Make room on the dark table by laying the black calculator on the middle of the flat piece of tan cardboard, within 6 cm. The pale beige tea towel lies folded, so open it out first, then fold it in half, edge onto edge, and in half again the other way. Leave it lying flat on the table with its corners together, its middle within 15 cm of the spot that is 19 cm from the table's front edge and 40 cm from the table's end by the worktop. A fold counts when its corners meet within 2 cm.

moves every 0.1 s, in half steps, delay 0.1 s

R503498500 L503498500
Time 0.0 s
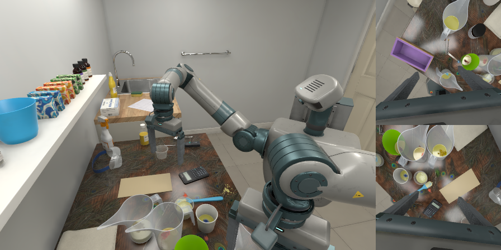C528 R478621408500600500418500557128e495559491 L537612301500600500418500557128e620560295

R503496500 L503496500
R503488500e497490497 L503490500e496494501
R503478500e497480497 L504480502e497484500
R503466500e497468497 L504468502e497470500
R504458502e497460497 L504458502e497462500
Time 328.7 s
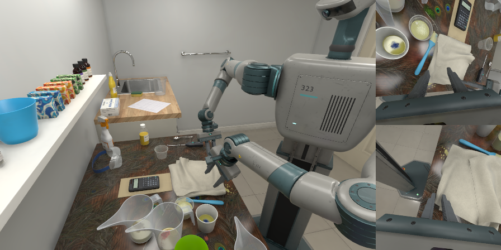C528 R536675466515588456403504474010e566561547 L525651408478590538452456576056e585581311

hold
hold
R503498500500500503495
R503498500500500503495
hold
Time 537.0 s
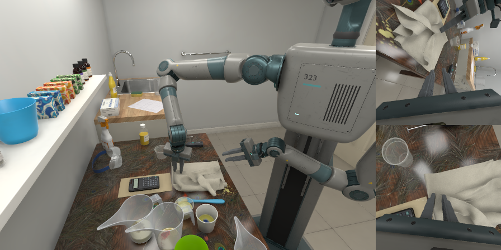C528 R487672446498597524596509472011e478554496 L548657456431554548456416531024e670646392

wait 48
R503498500501500502494
R503498500501500502494
R503498500500500500494
hold
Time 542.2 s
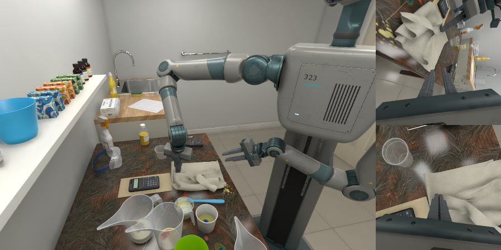C528 R487672446498597524596509472002e478554496 L548657456431554548456416531024e670646392

hold
hold
hold
hold
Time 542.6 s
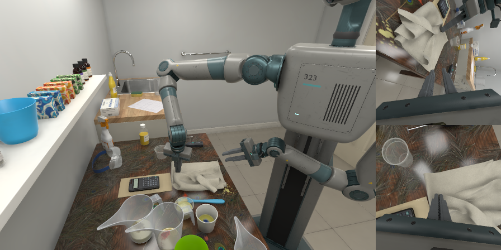C528 R487672447498597524596509472002e478554496 L548657456431554548456416531024e670646392

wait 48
R496492511
R491486523
R487484532
R486484533
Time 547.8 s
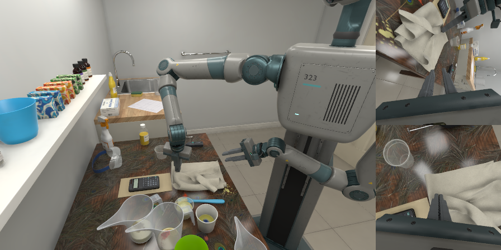C528 R487672447498597524596509472002e478552496 L548657456431554548456416531024e670646392

R487488532503496500500
R486492533508492501500
R487498532511486501500
R487500532511484501500
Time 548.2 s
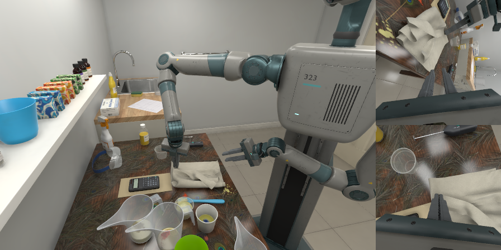C528 R484670454498597526596509474002e478546497 L548657456431554548456416531024e670646392

R487500532511484501500
R489500530513486500500
R493500519510490499500
R498500510
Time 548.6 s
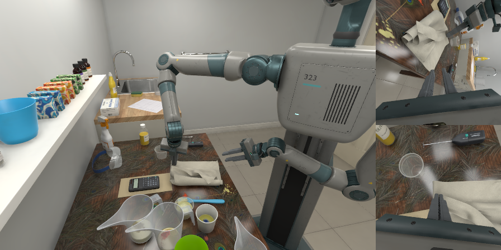C528 R482670458495595531598511483002e478546497 L548657456431554548456416531024e670646392

R500498503501498502500
hold
hold
hold
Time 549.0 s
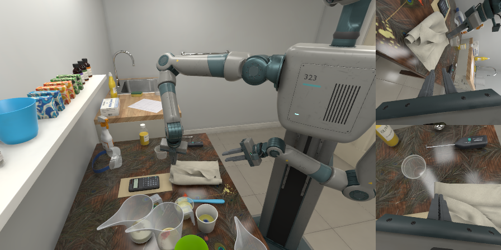C528 R481670460494594534598511487002e478547497 L548657456431554548456416531024e670646392

R503498500500500500513
hold
R502498499500500500514
hold
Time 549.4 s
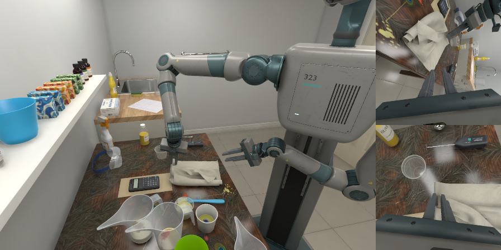C528 R481670460494594534598511487015e478547497 L548657456431554548456416531024e670646392

hold
R503486500
R503472503
R504460505
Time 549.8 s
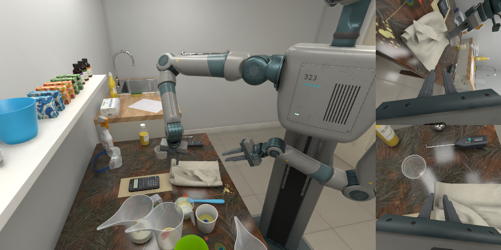C528 R481670460494594534598511487029e478547497 L548657456431554548456416531024e670646392

R507456505498502501505
R513460502494510500500
R517466501488524502505
R523474499484534503500
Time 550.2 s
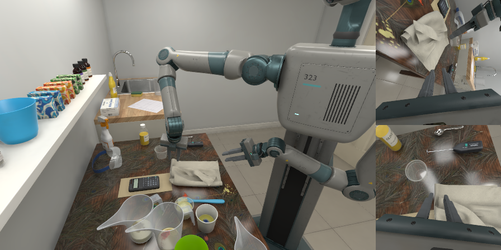C528 R481664461494594533598512486034e478539498 L548657456431554548456416531024e670646392

R528478500481538503504
R530480498481538503500
R528480500481538503500
R523486499484530503500
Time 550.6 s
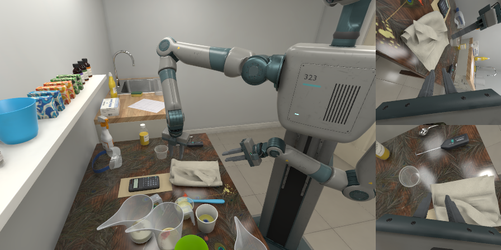C528 R485659461498597524593510464044e480529498 L548657456431554548456416531024e670646392

hold
R507496499
hold
hold
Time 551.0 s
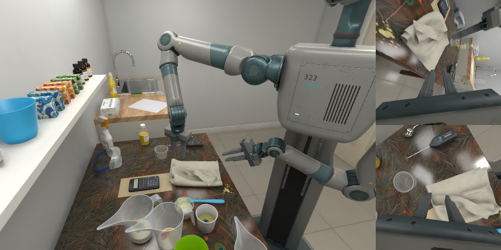C528 R488658461500598517587509451044e481523499 L548657456431554548456416531024e670646392

R502496499
R503486500e502494506 L503488500e497488503
R503472500e502478506 L503472500e497472503
R503454500e503458503 L503452500e497456503
R503440500e503442500 L503440500e495448504
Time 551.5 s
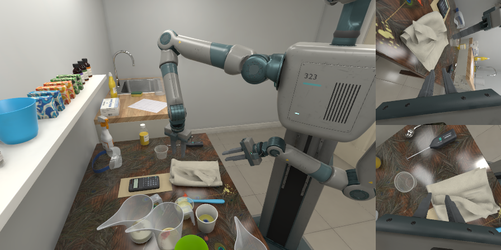C528 R488656461500598517587509451044e481522500 L548656456431554548456416531024e670645392

R503434500e503436500 L503434500e494446505
R503438500e503440500 L502440499e495446504
R503444500e500446500 L502444499e495448504
R502448499e500450500 L502448499e497448503
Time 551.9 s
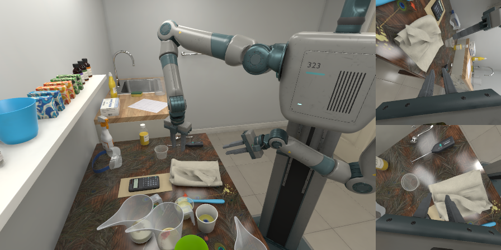C528 R488645461500598517587509451044e482511500 L548645456431554548456416531024e670636393

R502448499e500450500 L503448500e497448503
R502448499e500450500 L503448500e497448503
R503454500e497456500 L503454500e497450500
R503468500e497470500 L503468500e500456497
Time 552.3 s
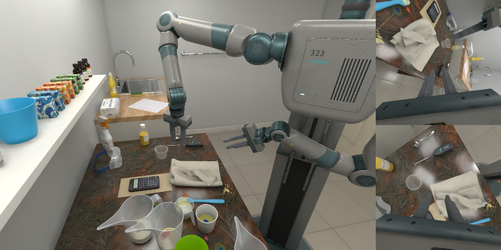C528 R488638461500598517587509451044e482503500 L548637456431554548456416531024e670627393

Le500474497
hold
hold
hold
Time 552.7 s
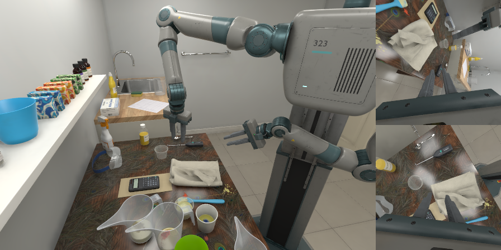C528 R488633461500598517587509451044e481499500 L548633456431554548456416531024e670621392

hold
R515502496498516501500 L522522471497504503500
R525510492495530504500 L539548441492506506500
R535516489493542504500 L554568415489508509500
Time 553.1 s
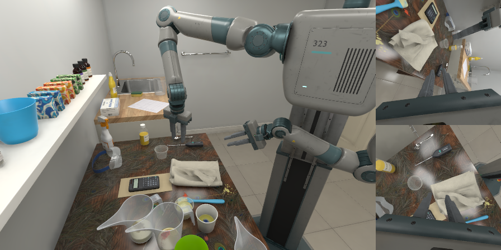C528 R489633460501599517585509447044e481499500 L550634454431554548456416532024e671622391

R537518485493544504500 L557568410488510510500e556504380
R537518488493544504500 L557570410488510510500e553496377
R537518488493544504497 L554566415488510510500
R536518490493544504497 L538548442
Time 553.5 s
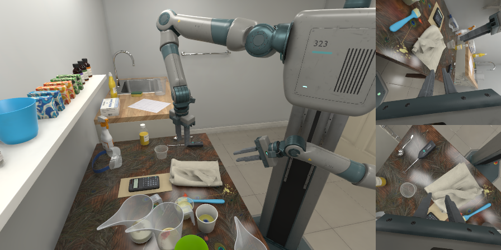C528 R495637458502599512568508427044e481502500 L559647438430553548463416540024e681623372

R535518489493544504500 L520524470495504504500
R535518489493544504500
R533518490493544504500
R535518489491544505500
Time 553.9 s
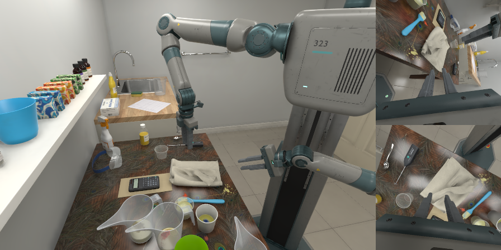C528 R500640456503600507546505411041e481506501 L563651433430553548467416544024e685621362

R537518488491544505500
R537516488494544505500
R535516486494546505500
R535518486495546504500 L503498500
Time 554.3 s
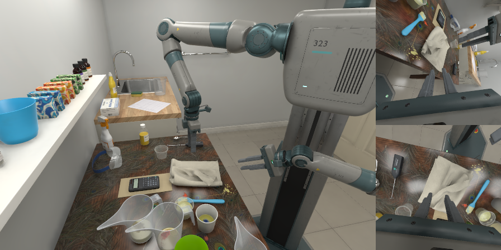C528 R505643454501600503524502403041e481510501 L563651433430553548466417544024e685621362

R535520486497546503500
R538520486498544501500
R540520485500544500500
R540520485500544500500
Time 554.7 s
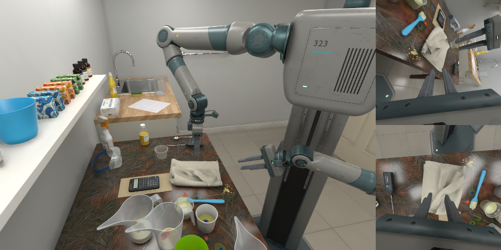C528 R512647451500600500493500400041e480517500 L563651433430553548466417544024e685621362

R538520483500546500500
R541518484500546500500
R541518484500544500500
R541520484500544500500
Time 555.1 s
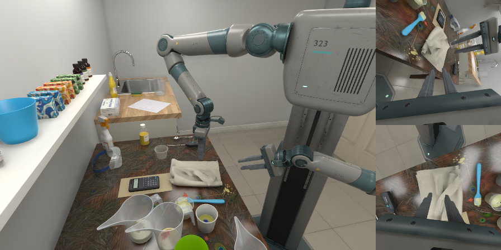C528 R518651449500600500466500406041e479526498 L563651433430553548466417544024e685621362

R538520483500544500500
R538520483500546500500
R538520483500546500500
R541520484500546500500
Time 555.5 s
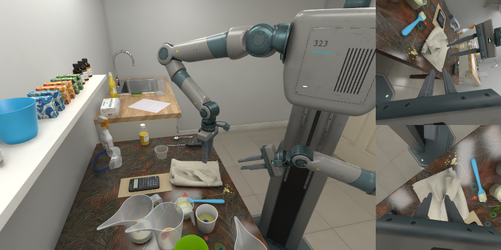C528 R525655446500600500442500419041e480535497 L563651433430553548466417544024e685621362

R540520485500544500500
R540520485500544500500
R537518485500542500500
R527512488501530502500
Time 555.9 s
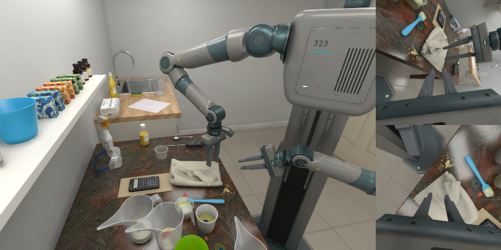C528 R531658443501600500424500435041e482545495 L563651433430553548466417544024e685621362

hold
hold
hold
R501506502500484500497e495498494
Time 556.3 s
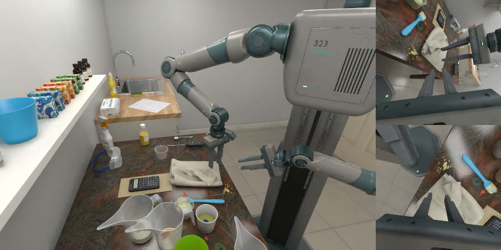C528 R534660442500600500416500445041e483550494 L563651433430553548466417544024e685621362

R500512503500470500495
R500518503500458500500
R501518504499454498500
R500518506500454500500
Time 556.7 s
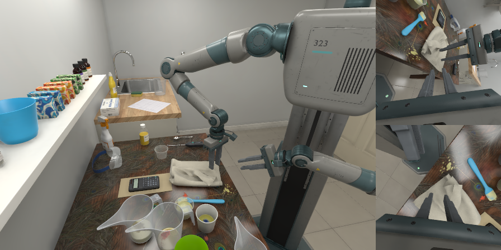C528 R533662442500600500427500432036e482551493 L563651433430553548466417544024e685621362

R498518507500454500496
R498518504500456500500
R501518504500454500500
R498518504498456501500
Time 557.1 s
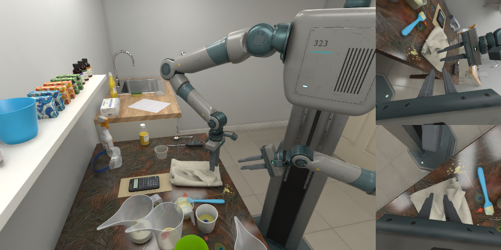C528 R533666443501600500448501414032e482552492 L563651433430553548466417544024e685621362

R501518504498454501495
R500518506500456500500
R500522503500458500500
R500524503500470500500
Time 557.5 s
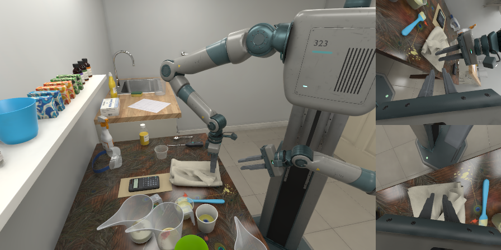C528 R532669444500600500471500404027e482553492 L563651433430553548466417544024e685621362

R501528502
R501532502
R503532500
R503524500
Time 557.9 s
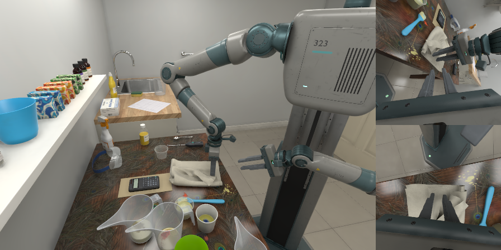C528 R532675444500600500484500401027e483555490 L563651433430553548466417544024e685621362

R503510500500500500495
R503502503
R502502506500500500495
R504502507
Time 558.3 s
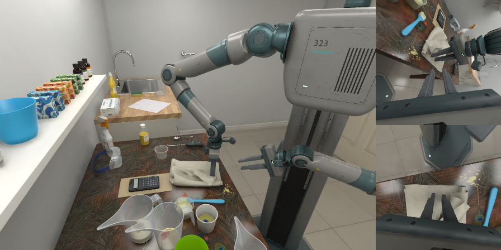C528 R532677444500600500484500401017e483557490 L563651433430553548466417544024e685621362

R502502509500500500494
R503502510
R503502510500500500496
R503500510
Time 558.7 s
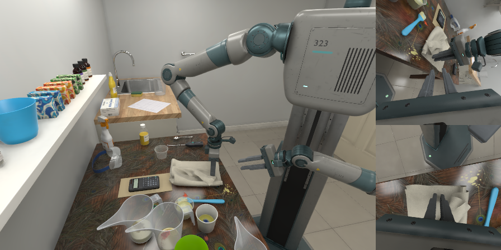C528 R532677445501600500484500401006e483557490 L563651433430553548466417544024e685621362

R502502509501500502495
R502502509
R504502507
hold
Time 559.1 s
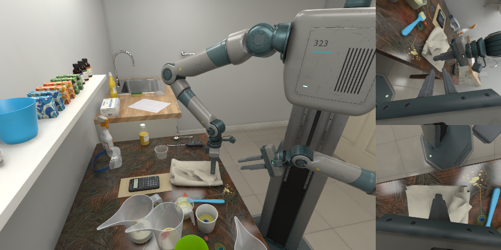C528 R533677446500600500484500401000e484556491 L563651433430553548466417544024e685621362

R502500506500502500500
hold
R503502503
hold
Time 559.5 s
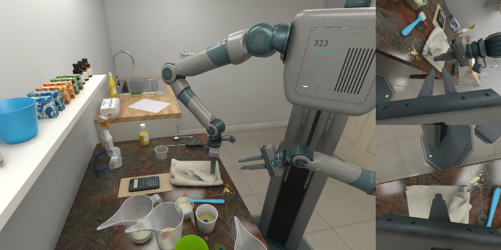C528 R533677447501600500483500401000e484556491 L563651433430553548466417544024e685621362

hold
R501486502
R500474503500500500516
R498472501
R501480502500500500523
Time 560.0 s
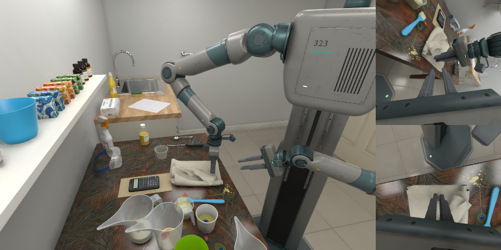C528 R533675447501600500483500401009e483555492 L563651433430553548466417544024e685621362

R503488500
hold
R501496502
hold
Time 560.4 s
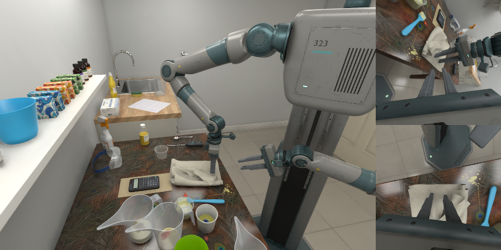C528 R532672447501600500483500401032e483553492 L563651433430553548466417544024e685621362

R501508502
R503520500
R503528500
R503528500
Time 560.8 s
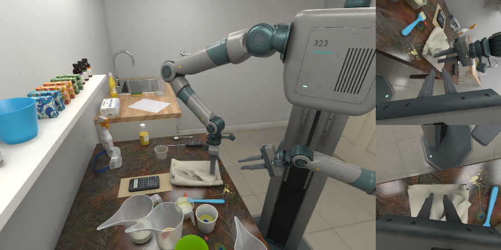C528 R532674447501600500483500401032e483554492 L563651433430553548466417544024e685621362

R503520500
R503510500501500502495
R503508503
R502508506500500500494
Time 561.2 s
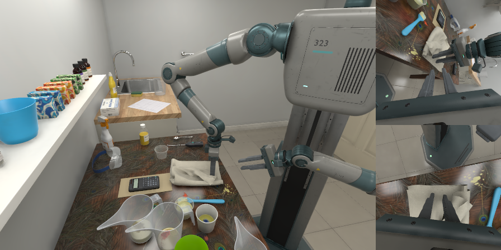C528 R532677447500600500483500401028e484556491 L563651433430553548466417544024e685621362

R504508507500500500500
R502508509500500500493
R503508510
R503508510501500502494
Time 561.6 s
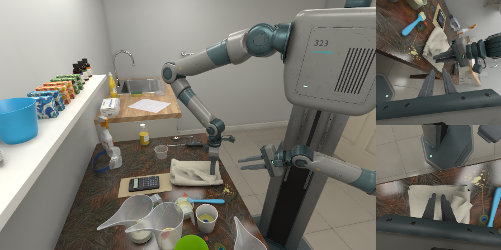C528 R533677448501600500483500401017e484555492 L563651433430553548466417544024e685621362

R502508512
R503508510501500502496
R502508512
R503508510
